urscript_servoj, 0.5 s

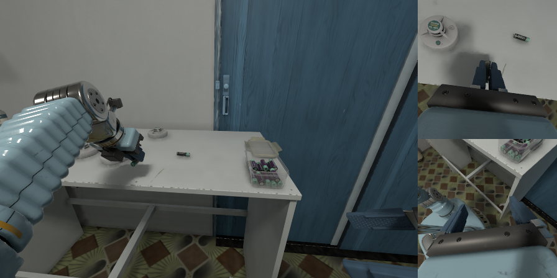R joints -15 -41 -4 111 13 77 131, 255 -213 953, 47 61 -63, 81 -58 4, 94. L joints 69 -32 50 89 20 67 158, 453 254 984, 66 0 -75, 0 -100 0, 13. Torso joints 255. Camera 63 8 1197, 93 8 -36, 9 -100 0
servoj([-0.2679, -0.7176, -0.0691, 1.9336, 0.2185, 1.3439, 2.2929]) # right
rq_move(0) # right
servoj([1.2034, -0.5632, 0.8662, 1.5516, 0.3528, 1.1623, 2.7651]) # left
rq_move(220) # left
set_torso([0.255])

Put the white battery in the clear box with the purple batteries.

servoj([1.1545, -0.5447, 1.0773, 1.4943, 0.4133, 1.2005, 2.7485]) # left
rq_move(255) # left
